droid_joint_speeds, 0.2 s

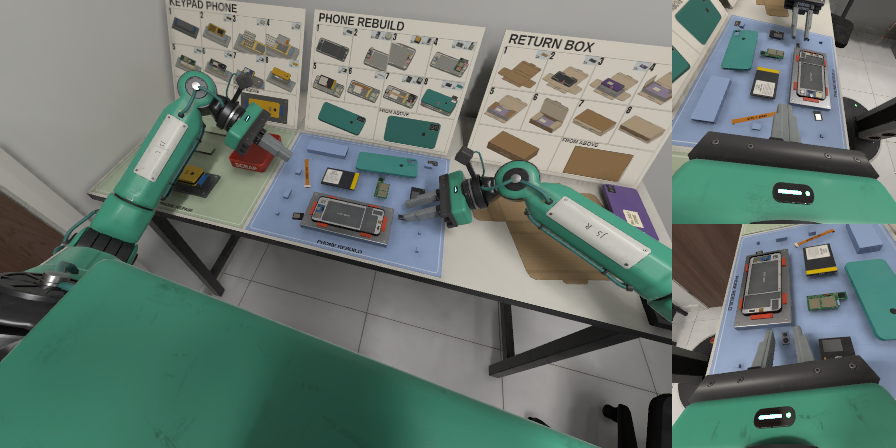R joints 61 36 -74 98 -72 54 -54, 552 4 33, -13 80 -59, 99 16 0, 28. L joints 25 45 -6 99 -78 93 -59, 557 308 99, 6 -82 -57, -100 -8 0, 0. Torso joints 555. Base. Camera 123 26 534, 54 20 -81, 34 -94 0

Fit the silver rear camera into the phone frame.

[-0.03, -0.02, -0.01, 0.00, -0.03, -0.04, -0.03, 0.77, 0.00, 0.00, 0.00, 0.00, 0.00, 0.00, 0.00, 1.00, 0.000, 0.000, 0.000, 0.00]
